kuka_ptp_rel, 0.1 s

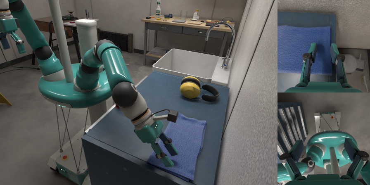R joints -51 30 69 -13 97 51, 365 66 228, 0 0 -100, 0 -100 0, 96. L joints 47 39 50 -51 51 62, 418 806 47, 0 67 -74, 100 0 1, 35. Torso joints 537. Camera 776 876 491, -76 -38 -53, -46 89 2

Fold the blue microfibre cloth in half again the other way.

R: PTP_REL {A1 0.03, A2 -0.08, A3 0.10, A4 0.00, A5 -0.04, A6 -0.02}
L: PTP_REL {A1 0.16, A2 0.10, A3 1.11, A4 -0.80, A5 -0.87, A6 1.18}
